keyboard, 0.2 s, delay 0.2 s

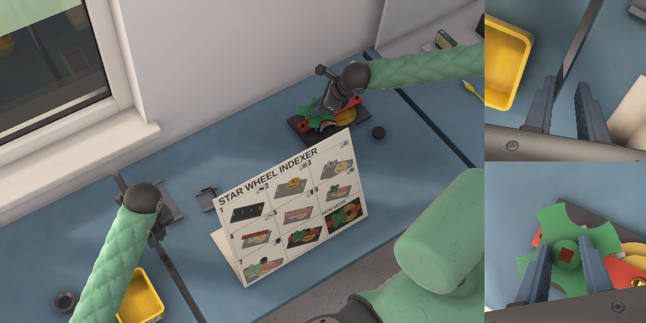R 207 1541 1185, -46 87 17, 34 0 94, 29. L -243 1485 719, 0 100 0, 75 0 67, 22. Base. Camera 1647, -1 84 54, 100 1 0

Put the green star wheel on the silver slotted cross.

R> d3 f3 w3 x10
